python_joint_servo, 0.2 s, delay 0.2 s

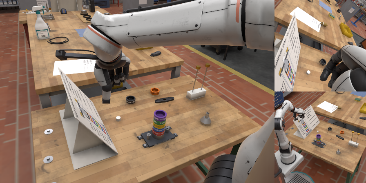R joints -36 -16 122 -54 64 50, 477 184 329, 1 -1 -100, 96 -27 1, 23, tips 24 34 156, 24 94 157, 8 62 105, -14 57 93, -30 55 85. Torso joints 505. Base. Camera -100 295 725, 78 -30 -55, -34 -94 3
arm.servo_j([-0.623, -0.280, 2.134, -0.935, 1.111, 0.881])
arm.gripper.move(0.023)
arm.move_thumb(0.024, 0.034, 0.156)
arm.move_index(0.024, 0.094, 0.157)
arm.move_middle(0.008, 0.062, 0.105)
arm.move_ring(-0.014, 0.057, 0.093)
arm.move_little(-0.030, 0.055, 0.085)
torso.move(0.505)
base.move(0.000, 0.000, 0.000)

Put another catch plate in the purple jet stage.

arm.servo_j([-0.825, -0.195, 2.038, -0.919, 1.128, 0.870])
arm.gripper.move(0.010)
arm.move_thumb(0.024, 0.043, 0.155)
arm.move_index(0.025, 0.088, 0.156)
arm.move_middle(0.008, 0.062, 0.106)
arm.move_ring(-0.014, 0.058, 0.093)
